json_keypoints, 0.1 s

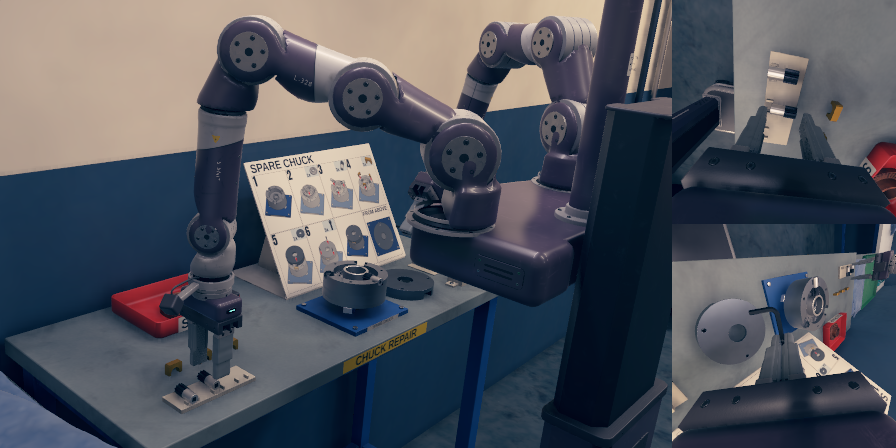R 388 -161 144, -2 70 -71, -1 71 70, 5. L 327 419 47, 0 0 -100, 100 2 0, 47. Base. Camera -486 1050 616, 64 -71 -30, -73 -68 7
{"right": {"points": [390.3, -245.1, 229.2, 388.6, -169.3, 135.4, 388.2, -151.9, 152.7]}, "left": {"points": [327.5, 419.6, 166.6, 360.4, 420.3, 46.5, 293.7, 418.7, 46.7]}, "base": [0.0, 0.0, 0.000]}

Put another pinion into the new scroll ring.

{"right": {"points": [390.4, -245.5, 229.0, 388.6, -167.9, 137.0, 388.3, -153.7, 151.1]}, "left": {"points": [326.4, 420.6, 163.3, 359.7, 422.0, 43.3, 293.0, 420.3, 43.4]}}
